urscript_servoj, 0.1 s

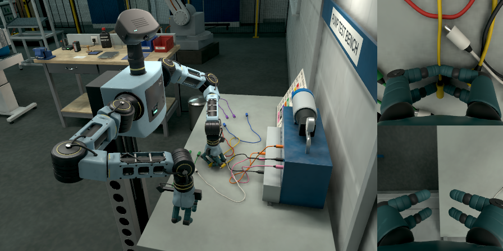R joints 69 98 -79 124 87 -80 -62, 345 -401 184, 0 0 -100, 1 100 0, 29, tips 19 -22 109, 19 23 109, -19 23 109, -19 -23 109. L joints 56 43 -100 114 52 -72 -127, 328 129 -9, 1 1 -100, 90 -44 0, 0, tips 19 5 107, 19 -5 107, -19 -12 107, -19 12 107. Torso joints 812. Base. Camera 571 -1037 917, -26 83 -50, 96 26 -6
servoj([1.2038, 1.7054, -1.3788, 2.1721, 1.5102, -1.4002, -1.0841]) # right
rq_move(189) # right
set_thumb([0.019, -0.022, 0.109]) # right
set_index([0.019, 0.023, 0.109]) # right
set_middle([-0.019, 0.023, 0.109]) # right
set_ring([-0.019, -0.023, 0.109]) # right
servoj([0.9768, 0.7478, -1.7423, 1.9818, 0.9009, -1.2653, -2.2107]) # left
rq_move(255) # left
set_thumb([0.019, 0.005, 0.107]) # left
set_index([0.019, -0.005, 0.107]) # left
set_middle([-0.019, -0.012, 0.107]) # left
set_ring([-0.019, 0.012, 0.107]) # left
set_torso([0.812])
set_base([0.000, 0.000, 0.0000])

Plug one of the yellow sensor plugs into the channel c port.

rq_move(188) # right
servoj([1.0013, 0.7708, -1.7269, 2.0298, 0.9256, -1.2980, -2.2066]) # left
set_thumb([0.019, -0.007, 0.097]) # left
set_index([0.019, 0.013, 0.090]) # left
set_middle([-0.019, 0.007, 0.089]) # left
set_ring([-0.019, -0.007, 0.090]) # left
